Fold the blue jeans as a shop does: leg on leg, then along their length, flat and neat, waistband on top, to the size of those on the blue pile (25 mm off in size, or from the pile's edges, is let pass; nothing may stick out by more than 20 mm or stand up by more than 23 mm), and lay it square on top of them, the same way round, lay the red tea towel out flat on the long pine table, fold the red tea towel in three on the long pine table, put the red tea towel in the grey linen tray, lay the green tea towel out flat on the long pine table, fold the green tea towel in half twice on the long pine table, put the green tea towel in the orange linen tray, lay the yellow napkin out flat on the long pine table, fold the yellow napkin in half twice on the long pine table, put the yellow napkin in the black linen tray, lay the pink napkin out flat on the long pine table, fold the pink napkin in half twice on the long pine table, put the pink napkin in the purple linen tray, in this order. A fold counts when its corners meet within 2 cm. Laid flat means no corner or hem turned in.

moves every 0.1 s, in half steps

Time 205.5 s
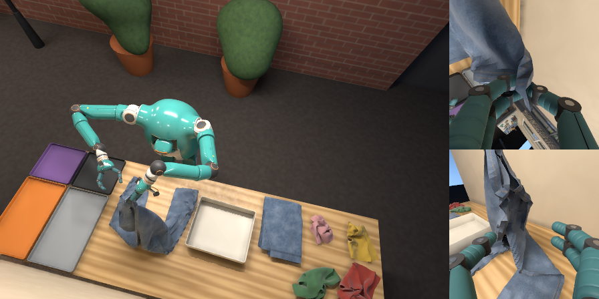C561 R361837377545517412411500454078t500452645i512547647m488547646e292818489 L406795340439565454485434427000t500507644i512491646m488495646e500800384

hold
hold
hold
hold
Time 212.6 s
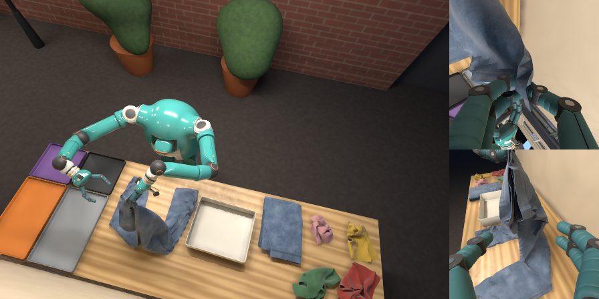C561 R361811357576547455449500414088t500448645i512553647m488553647e305825444 L406795340439565454485434427000t500507644i512491646m488495646e500800384

R526504496504496507500t500501500i500497500m500497500
R533504492504494509500t500499500i500496500m500495500
R542508488504494509500t500499500
R548512486507492511500t500502500i500496500m500496500
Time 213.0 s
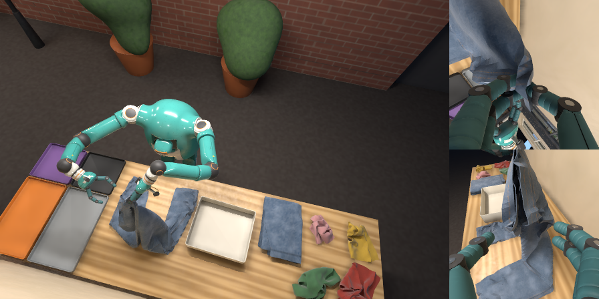C561 R369813355574554460453500412084t500448646i512549647m488549647e308823439 L406795340439565454485434427000t500507644i512491646m488495646e500800384

R548514486507492513500t500504500m500497500
R546516487507492511500t500502500i500499500m500499500
R544518487504494509500t500510500i500492500m500491500
R542520486t500502500i500499500m500499500
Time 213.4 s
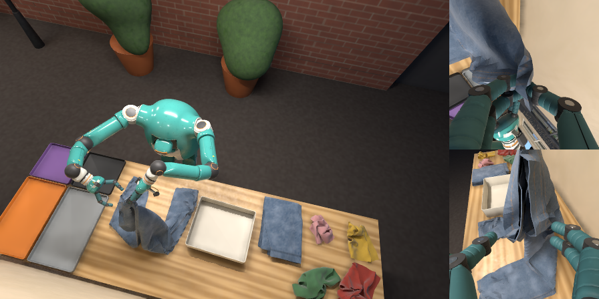C561 R379817352572561467458500409072t500455646i512545647m488544647e315821432 L406795340439565454485434427000t500507644i512491646m488495646e500800384

R541522484500500502500t500506500i500494500m500494500
R538528485t500497500i500502500m500503500
R532528486m500503500
R523528486
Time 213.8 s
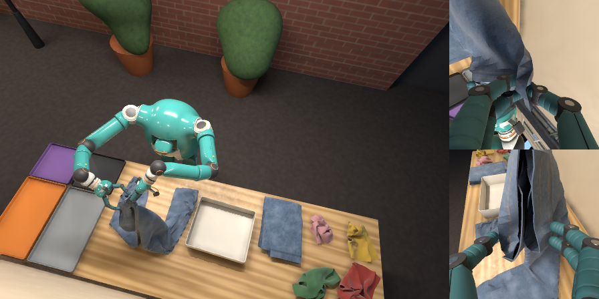C561 R386823349571562467458500409074t500454646i512545647m488545647e318823428 L406795340439565454485434427000t500507644i512491646m488495646e500800384

R516520490
R509512494
R503506497
R502502500
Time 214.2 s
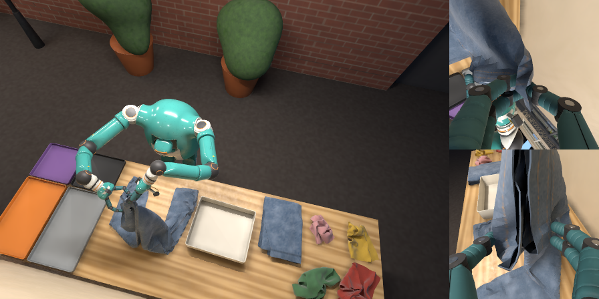C561 R388825347572561467458500409076t500453646i512546647m488546647e320824427 L406795340439565454485434427000t500507644i512491646m488495646e500800384

hold
hold
hold
hold
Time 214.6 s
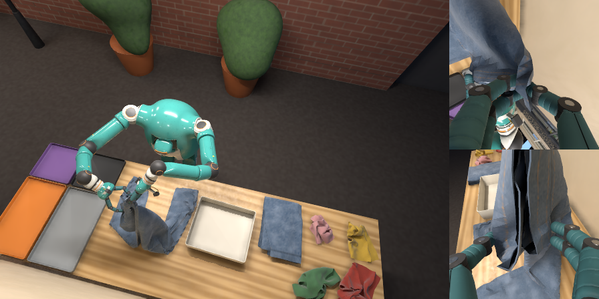C561 R388825347571561467458500409076t500453646i512546647m488546647e320824427 L406795340439565454485434427000t500507644i512491646m488495646e500800384

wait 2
Rt500505500i500496500m500495500
hold
Ri500495500
Rt500504500i500495500m500495500
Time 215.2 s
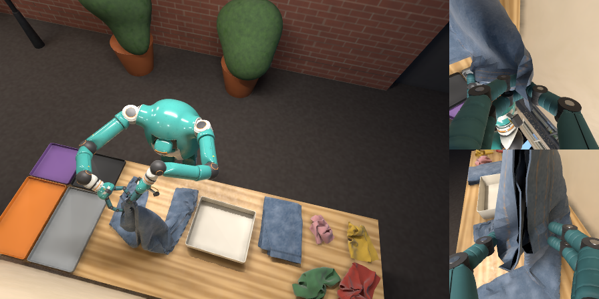C561 R388825347572561467458500409067t500457646i512542647m488541647e320824427 L406795340439565454485434427000t500507644i512491646m488495646e500800384

Rt500504500i500495500m500495500
Rt500505500i500495500m500495500
Rt500505500i500495500m500495500
Rt500505500i500495500m500495500
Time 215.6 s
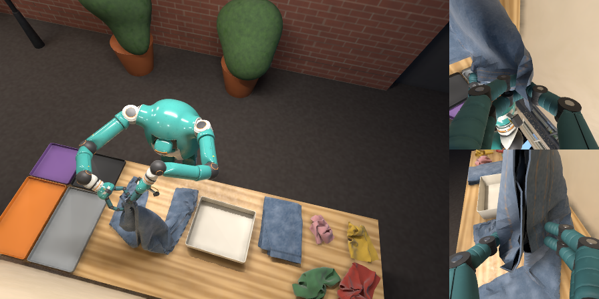C561 R388825347571561467458500409056t500463646i512536647m488536647e320824427 L406795340439565454485434427000t500507644i512491646m488495646e500800384

Rt500505500i500495500m500495500
Rt500505500i500495500m500495500
Rt500506500i500494500m500495500
Rt500506500i500494500m500495500
